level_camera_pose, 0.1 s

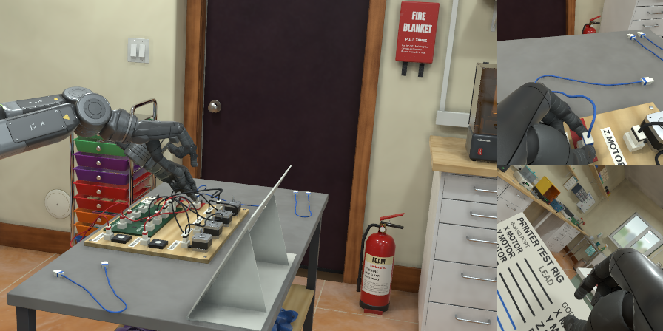R -112 348 1317, 54 84 9, 76 -53 38, 10, tips 15 29 124, 15 65 125, 6 43 74, -10 40 66, -21 39 59. L -131 587 1889, 61 78 -16, -22 -3 -97, 2, tips 16 -35 124, 15 -60 126, 6 -44 67, -10 -41 60, -21 -41 54. Base. Camera 1498, 1 25 97, 100 -5 0
R472587579554584509576447538010t500500500i500500500m500500500r500500500l500500500 L467647722561578484478497403002t500500500i500500500m500500500r500500500l500500500 B500500500

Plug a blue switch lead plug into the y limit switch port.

L467647722561578484474500403000t501482494i503517494m500499498r500499498l500500498
